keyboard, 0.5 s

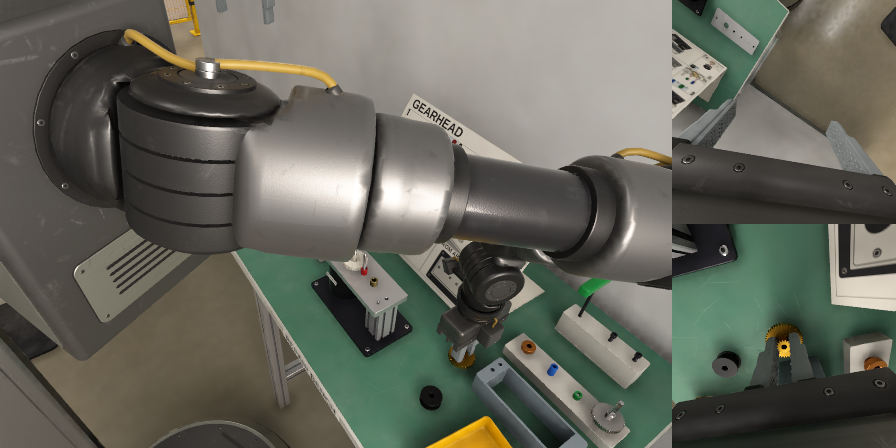R 218 697 430, 0 100 0, 84 0 54, 14. L -178 298 928, 0 100 0, -83 0 55, 110. Base. Camera 1554, 0 68 73, 100 0 0

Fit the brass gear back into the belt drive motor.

R> a2 r95 w2 x14
